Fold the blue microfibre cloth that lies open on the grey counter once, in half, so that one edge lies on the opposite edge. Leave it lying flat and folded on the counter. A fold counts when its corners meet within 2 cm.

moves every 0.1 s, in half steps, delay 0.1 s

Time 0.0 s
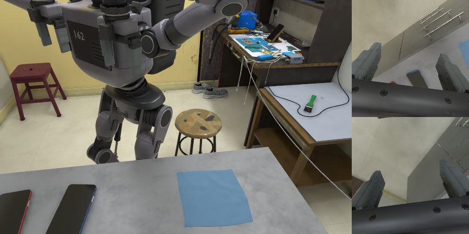C536 R403569437500600500581500442094e343526475 L465570399500600500581500441094e534525414

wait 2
L499502494500498502500
L500504486502496502500e502500502
L503506475502492504500e503498506
L504506465503488506500e503498508
L507510455501486508500e505500507
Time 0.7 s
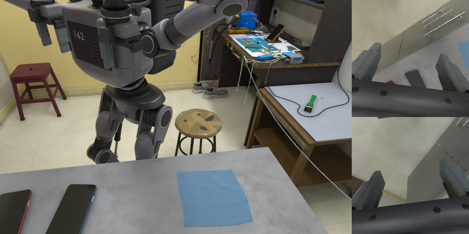C536 R403569437500600500581500442094e343526475 L465571394497600502584504445094e535525415

L513514444501482510500e507500509
L522518435501480510500e507500511
L532522430499478508500e508500513
L543528422497474508500e508500513
L558532418497472506500e510500515
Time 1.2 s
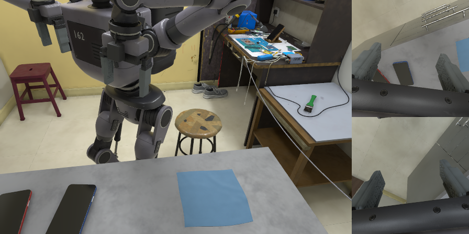C536 R403569437500600500581500442094e343526475 L470576379489599502591511460094e536526417

L573536419495470505500e510502515
L587540421492470503500e510502517
L602542425492470499500e510502519
L615542434492470497500e510502519
L620544445491472495500e510502519
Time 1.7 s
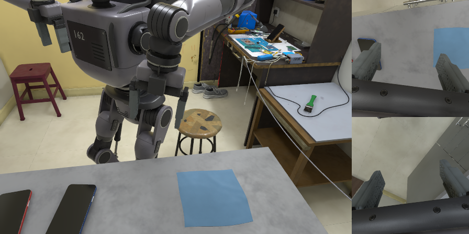C536 R403569437500600500581500442094e343526475 L495587357486599493598513488094e540527422

L624542457491474491500e510502519
L625540469493476489500e510504517
L618536479493478489500e508502517
L610532491495480489500e508502515
L597526498495484489500e506502513
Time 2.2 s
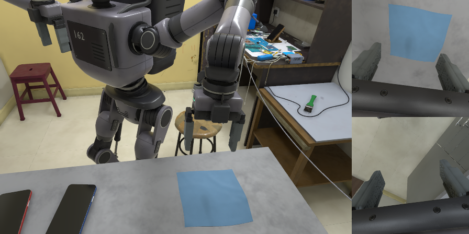C536 R403569437500600500581500442094e343526475 L523597349495599485600506506094e542528425

L581522502497488490500e505502511
L561516503497492492500e503500508
L541510503499494494500
L520506502
L506502501
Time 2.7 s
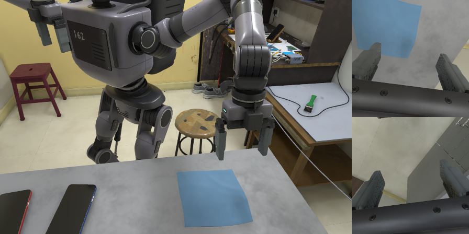C536 R403569437500600500581500442094e343526475 L540601349503598483599500515094e543528428

hold
hold
L506522487500500500460
L511544472500500500460
L512560466500500500460
L510560469500498500460
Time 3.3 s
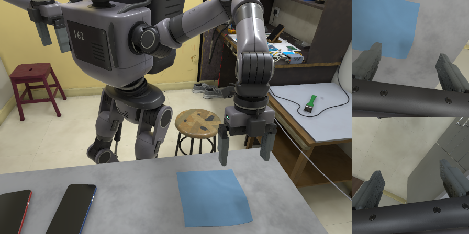C536 R403569437500600500581500442094e343526475 L541606346503599483599500515080e544531425

L509560477500498500474
L509560479
L508564483
L504564487
L501550494
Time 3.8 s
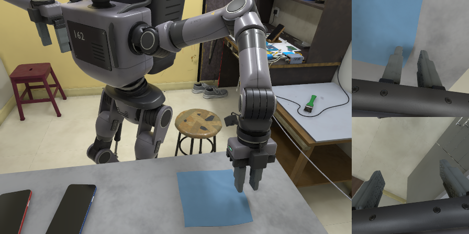C536 R403569437500600500581500442094e343526475 L543624340503599483599500516028e545542415

L502538498
L502530500
L502538500
L502542500
L502546500
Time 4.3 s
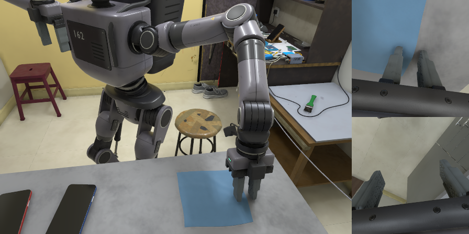C536 R402569438500600499581500442094e343526475 L543627339502598482599501516028e545544414

L502548500
hold
hold
L502518500
L500494502
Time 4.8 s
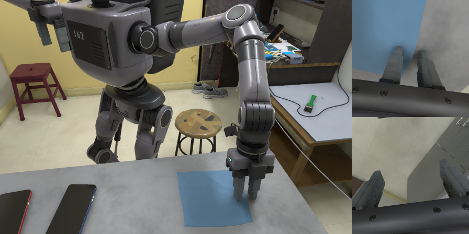C536 R402569438500600499581500442094e343526475 L543627339501598481599502516028e545544414

L500484504
L497480508
L495492511
L497506510
L499516506
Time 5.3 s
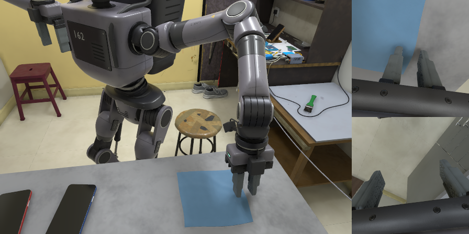C536 R403569437500600500581500442094e343526475 L543625340503598483599500516028e545542415

L500516502
L500512500
hold
L500506500
hold
L500506500500500500493
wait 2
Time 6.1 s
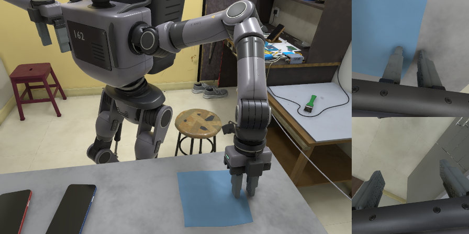C536 R403569437500600500581500442094e343526475 L543627341503598483599500516028e545542415

hold
hold
hold
L500506500502502500493
hold
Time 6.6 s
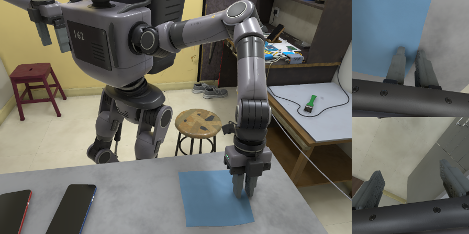C536 R403569437500600500581500442094e343526475 L543627341502598482599501516014e545542415

hold
hold
L502506500500500498495
hold
L502506502500500500497
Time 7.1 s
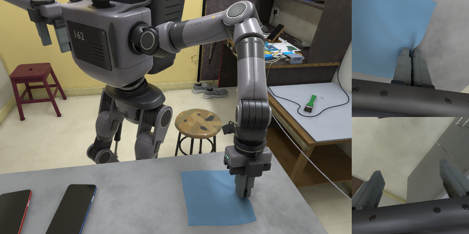C536 R403569437500600500581500442094e343526475 L543627341502598483599500516008e545542415

hold
L500506502500500500506
hold
hold
L500506500502500500500
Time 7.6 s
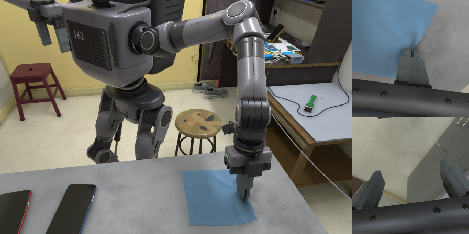C536 R403569437500600500581500442094e343526475 L543627341502598482599500516002e545542416

L500506500502500500495
hold
hold
hold
hold
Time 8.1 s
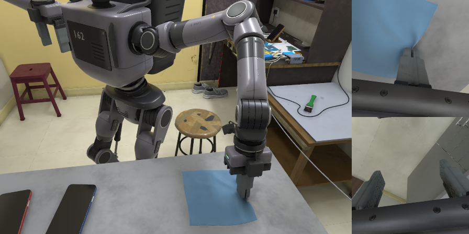C536 R403569437500600500581500442094e343526475 L543627341503598483599500516002e545542415

hold
L500502500
L498488500501500492500
L494474499502500484500
L486464500503500473500
L480468498504500467500
L475476497504500463500
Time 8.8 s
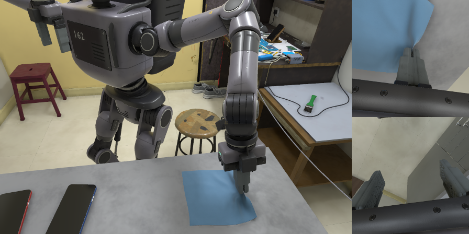C536 R403569437500600500581500442094e343526475 L540621341520597485597483516002e541537413

L471484495504500463500
L465490494504500463500
L457496495504500463500
L451500494504500463500e449500444
L445500495504500463500
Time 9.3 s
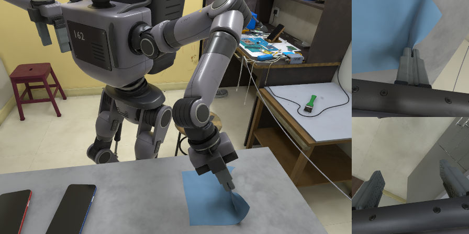C536 R403569437500600500581500442094e343526475 L531619340551585487586451515002e531535402

L439502493504500465500
L435506492502500469500
L433514492501500478500
L435520494502500484500
L447522496
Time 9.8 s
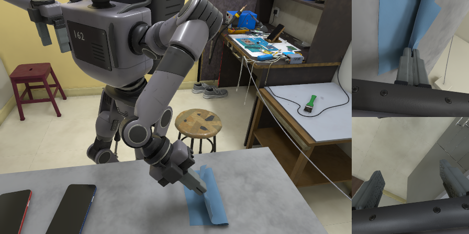C536 R403569437500600500581500442094e343526475 L516620338570571489571431514002e514535389

L461520497502502498500
L480512498
L494504501500500500500
L500500500
hold
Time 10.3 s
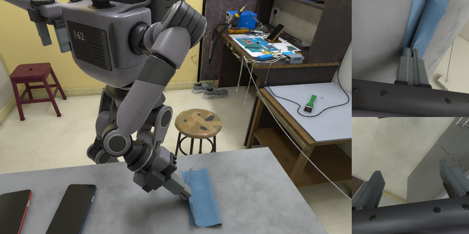C536 R403569437500600500581500442094e343526475 L509624338572569489570429513002e505538384

hold
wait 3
L500500498505496491500
L498498498508492483500
L496500500511488476500e455530475
L496500500511488476500e463538476
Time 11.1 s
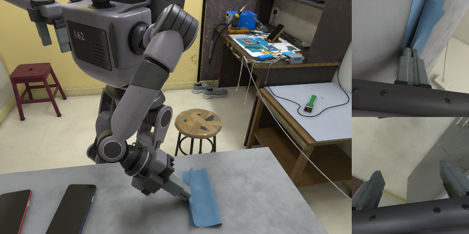C536 R403569437500600500581500442094e343526475 L509623338579562496561422513002e498541381

L498500500509490479500
L498498500508494483500
L498498500505496489500
hold
hold
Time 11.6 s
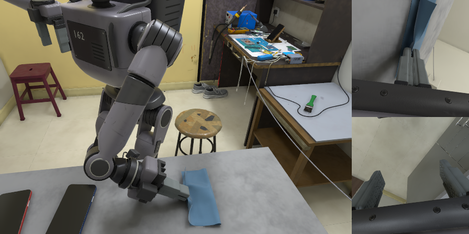C536 R403569437500600500581500442094e343526475 L508623338586551504551414511002e492546378

hold
L500500500500500500512
hold
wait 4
L498500500
L486490500499500506500
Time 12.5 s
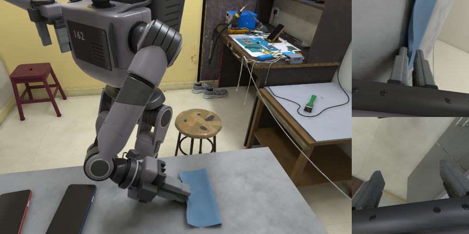C536 R403569437500600500581500442094e343526475 L509623338586551504551415511014e492546378

L474476499498500514515
L472466501497500525500
L481464506498500532532
L489462509498500536500
L494460513496498537540
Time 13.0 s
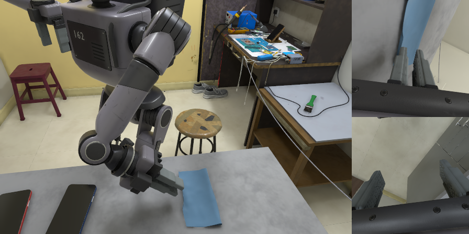C536 R403569437500600500581500442094e343526475 L503616339574567503566426513022e502538384

L496456517496498537526
L498450518496500537529
L501440522496500537500e591502551
L503436526496498537511
L507440525497500529500
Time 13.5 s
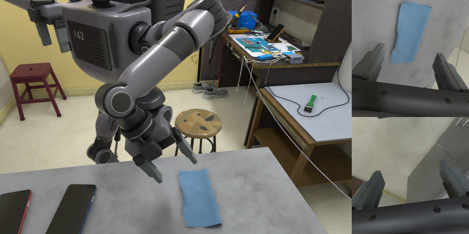C536 R403569437500600500581500442094e343526475 L502602343547588500587453515094e525536396

L509450523500500518500
L506470513501500510500
L503490506
hold
hold
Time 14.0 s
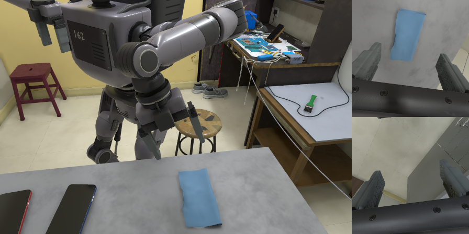C536 R403569437500600500581500442094e343526475 L504594347535594500593465515094e532538401

hold
hold
hold
hold
hold
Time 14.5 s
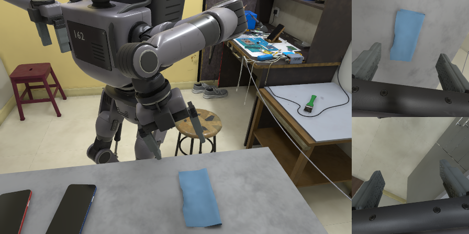C536 R403569437500600500581500442094e343526475 L504594347536593500592465515094e532538401

hold
hold
hold
hold
hold
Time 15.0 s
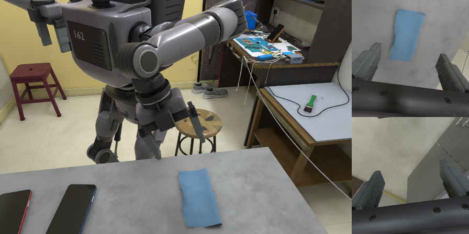C536 R403569437500600500581500442094e343526475 L504594347536593500592465515094e532538401

done
